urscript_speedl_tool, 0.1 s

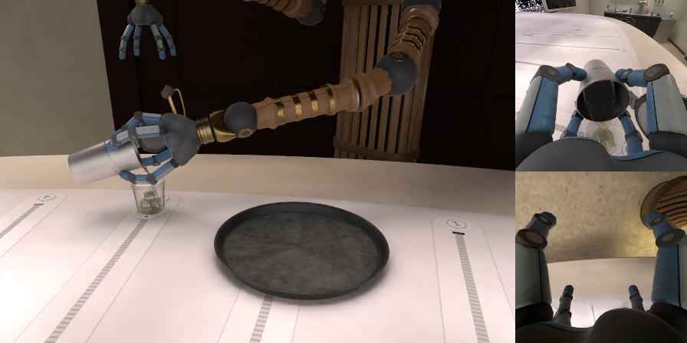R -434 121 1636, 0 100 0, 66 0 -75, 195, tips 0 -110 179, 109 0 179, 0 109 179, -109 0 179. L -310 286 860, -96 25 -14, -28 -72 64, 76, tips 0 48 178, 49 0 178, 0 -47 178, -47 0 178. Camera 1442, 0 36 93, 100 1 0

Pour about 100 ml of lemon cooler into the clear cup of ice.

speedl(in_tool([0.000, 0.000, 0.000, 0.00, 0.00, 0.00]), a=5) # right
rq_move(0) # right
set_thumb([0.000, 0.000, 0.000]) # right
set_index([0.000, 0.000, 0.000]) # right
set_middle([0.000, 0.000, 0.000]) # right
set_ring([0.000, 0.000, 0.000]) # right
speedl(in_tool([-0.002, 0.007, -0.007, -0.12, 0.10, 0.00]), a=5) # left
rq_move(175) # left
set_thumb([0.000, 0.000, 0.000]) # left
set_index([0.000, 0.000, 0.000]) # left
set_middle([0.000, 0.000, 0.000]) # left
set_ring([-0.010, 0.012, 0.010]) # left
